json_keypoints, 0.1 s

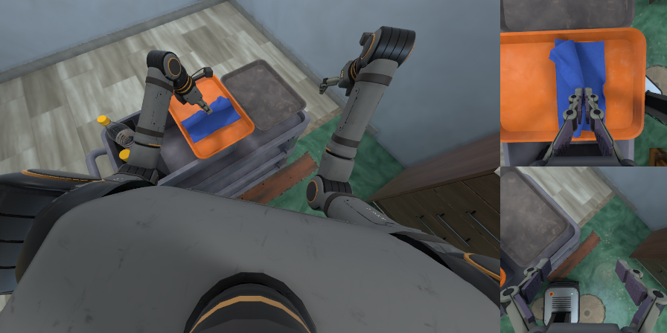R 583 -192 1102, 44 -5 -90, -1 -100 5, 106. L 517 270 990, 22 -22 -95, -72 -70 0, 2. Camera 109 12 1527, 35 7 -93, 20 -98 0
{"right": {"points": [530.1, -185.3, 1209.3, 583.6, -128.9, 1098.3, 582.1, -254.7, 1105.1]}, "left": {"points": [490.9, 296.5, 1104.3, 509.0, 262.5, 990.1, 525.1, 278.1, 990.2]}}

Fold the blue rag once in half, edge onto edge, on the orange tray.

{"right": {"points": [530.5, -185.2, 1209.0, 584.1, -128.7, 1098.1, 582.6, -254.5, 1104.8]}, "left": {"points": [490.0, 295.2, 1102.6, 508.5, 261.6, 988.5, 522.8, 275.5, 988.4]}}
